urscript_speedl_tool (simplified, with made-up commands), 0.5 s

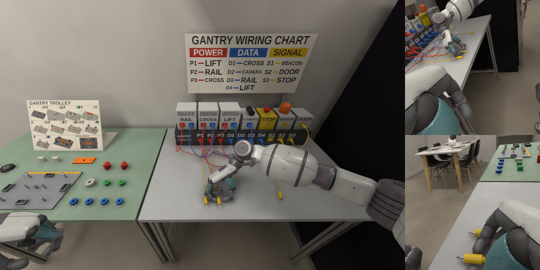R 76 603 315, 1 80 -60, -100 0 -1, 10, tips 25 37 133, 26 80 135, 9 54 93. L -409 458 96, 14 97 -22, -86 0 -51, 12, tips 24 -35 133, 26 -81 136, 9 -54 93. Base. Head 0 37. Camera 602, 0 60 80, 100 0 0

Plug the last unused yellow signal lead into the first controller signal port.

right: speedl(in_tool([0.001, -0.001, -0.002, 0.00, 0.00, 0.00]), a=5)
right: rq_move(252)
right: set_thumb([0.001, 0.003, -0.001])
right: set_index([0.003, -0.012, 0.001])
right: set_middle([0.000, 0.000, 0.000])
left: speedl(in_tool([0.000, 0.000, 0.000, 0.00, 0.00, 0.00]), a=5)
left: rq_move(229)
left: set_thumb([0.000, 0.000, 0.000])
left: set_index([0.000, 0.000, 0.000])
left: set_middle([0.000, 0.000, 0.000])
set_base([0.000, 0.000, 0.000])
set_head([0.00, 0.00])
